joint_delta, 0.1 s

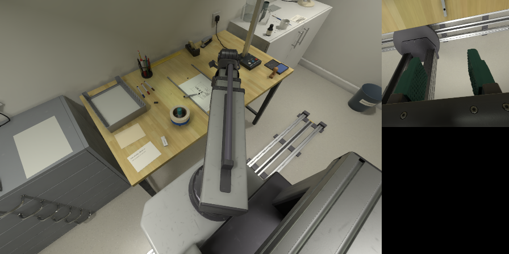R joints 47 32 32 -1 -90 -47, 367 -340 244, -1 -1 -100, 0 -100 1, 57. Torso joints 707. Base. Camera 10 127 824, 42 -34 -84, -62 -78 0

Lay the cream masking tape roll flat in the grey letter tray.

R434502502506499566474
